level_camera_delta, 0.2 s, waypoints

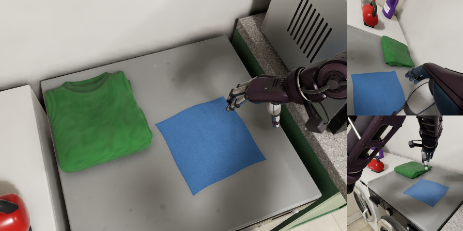R 187 568 342, 0 100 0, -91 0 42, 81, tips 13 -10 103, 18 89 104, 3 90 105, -11 90 102, -24 88 86. Camera 781, 4 86 51, 100 -4 0

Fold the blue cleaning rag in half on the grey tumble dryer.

R508517501500510500483t500512501i500486501m500488500r500488500l500491504
